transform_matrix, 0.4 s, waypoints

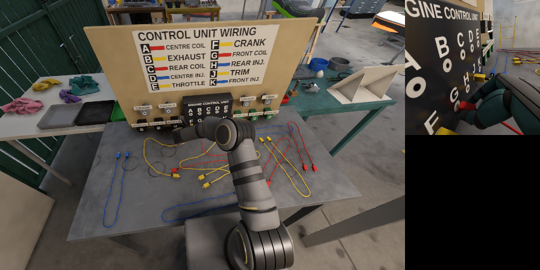R 634 71 62, 77 0 -64, 0 -100 0, 3, tips 13 29 104, 13 50 106, 6 38 52. Base. Head -8 49. Camera 16 148 706, 65 -9 -75, -14 -99 0
matrix: 0.643 -0.004 0.766 0.634 -0.002 -1.000 -0.004 0.071 0.766 0.001 -0.643 0.062; gripper: 0.003; thumb: 0.013 0.029 0.104; index: 0.013 0.050 0.106; middle: 0.006 0.038 0.052
base: 0.000 0.000 0.000
head: -0.141 0.855

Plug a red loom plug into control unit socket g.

matrix: 0.641 -0.002 0.768 0.646 -0.001 -1.000 -0.002 0.073 0.768 0.001 -0.641 0.062; gripper: 0.000; thumb: 0.017 0.051 0.094; index: 0.018 0.026 0.095
base: 0.000 -0.001 0.000
